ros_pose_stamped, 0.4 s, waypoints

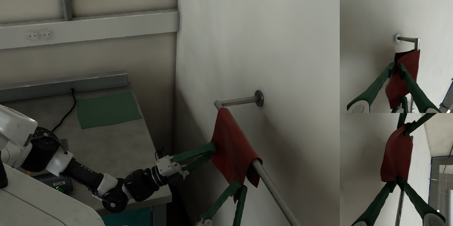R 542 -301 1156, 75 -8 66, -34 81 48, 2. L 660 -179 1139, 51 -69 51, -53 21 82, 6. Camera -129 -471 1878, 70 39 -59, 49 -87 2
right_pose: {position: {x: 0.5423, y: -0.3006, z: 1.1560}, orientation: {x: 0.159, y: 0.379, z: 0.264, w: 0.872}}
right_gripper: {position: 0.0017}
left_pose: {position: {x: 0.6597, y: -0.1787, z: 1.1386}, orientation: {x: 0.491, y: 0.080, z: 0.395, w: 0.772}}
left_gripper: {position: 0.0065}

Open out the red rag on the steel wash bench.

right_pose: {position: {x: 0.5415, y: -0.3007, z: 1.1558}, orientation: {x: 0.159, y: 0.378, z: 0.270, w: 0.871}}
right_gripper: {position: 0.0002}
left_gripper: {position: 0.0050}
